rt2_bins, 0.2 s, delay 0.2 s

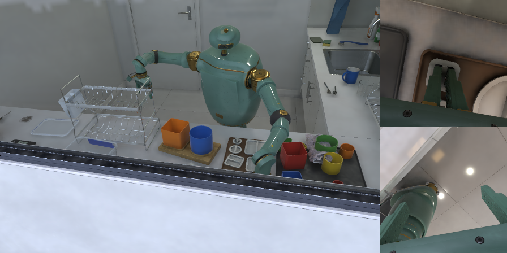R 419 -386 131, 0 0 -100, 0 -100 0, 110. L 624 602 26, 27 16 -95, 49 -87 0, 9. Base. Camera 1330 998 994, -55 -60 -57, -70 71 -7

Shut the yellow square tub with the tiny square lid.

0 128 128 128 128 128 128 0 128 128 128 128 128 128 233 128 128 128
